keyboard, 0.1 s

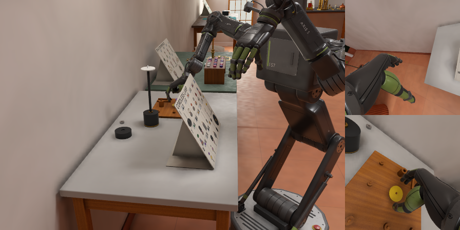R 1 650 1726, 0 100 0, -95 0 31, 66, tips 15 6 124, 24 88 125, 6 87 125, -10 40 66, -22 39 60. L 212 272 950, 0 100 0, 82 0 57, 96, tips 15 12 123, 21 -106 124, 4 -106 125, -13 -107 122, -28 -104 102. Base. Camera 708, -1 40 92, 100 3 0

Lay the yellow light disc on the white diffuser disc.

R> d1 f9 w1
